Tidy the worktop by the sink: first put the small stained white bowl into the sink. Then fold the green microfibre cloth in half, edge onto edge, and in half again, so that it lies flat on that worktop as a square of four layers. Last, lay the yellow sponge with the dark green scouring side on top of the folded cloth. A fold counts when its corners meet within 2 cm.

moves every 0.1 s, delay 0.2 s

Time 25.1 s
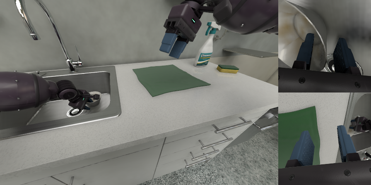C536 R524521330463591480421458456042e615508307 L423600356509590542481543412036e372523273

L498454489499500500503
L499448494
L500445498500500500505e497475488
L501443500e499475490
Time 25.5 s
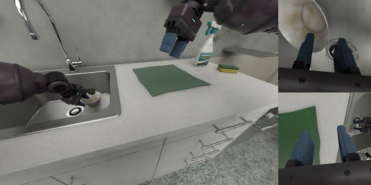C536 R524520330463591480421458456042e615508307 L422586351509590542481543412036e368515268

L501442500500501500503e500477491
L503443500e502480494
L508445500499504501500e504481497
L517449498499509502500e507482501
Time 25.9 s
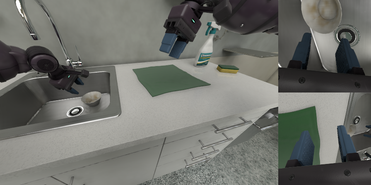C536 R524521330463591480421458456042e615508307 L422563351509590542481543412044e367505263

L524461497499514504500e509485505
L528478496500517505500e511489509
L530493495500519505503
L530499496500520505500
